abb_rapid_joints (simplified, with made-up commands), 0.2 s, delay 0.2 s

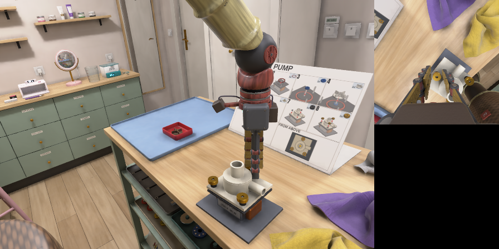R joints 8 21 30 86 1 43 42, 628 -77 102, 1 0 -100, -77 -64 -1, 32. Torso joints 255. Camera 209 -385 466, 54 73 -42, 77 -63 -11
MoveAbsJ [7.6,20.8,30.1,85.5,0.5,42.6,41.9], v10, fine, tool0;
g_MoveTo 31.7;
Set_torso [255.0];

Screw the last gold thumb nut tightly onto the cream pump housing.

MoveAbsJ [7.0,21.1,30.0,85.1,0.1,42.9,19.2], v20, fine, tool0;
